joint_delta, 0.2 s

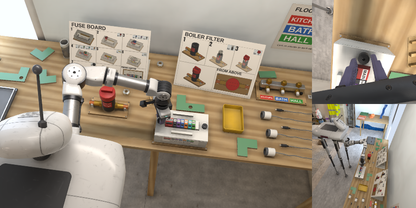R joints -16 105 100 106 78 77 -24, 632 -289 957, 0 0 -100, 90 44 0, 31. Torso joints 687. Base. Camera -155 -299 2237, 56 3 -83, 12 -99 5

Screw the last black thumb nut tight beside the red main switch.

R503522518500482478195499
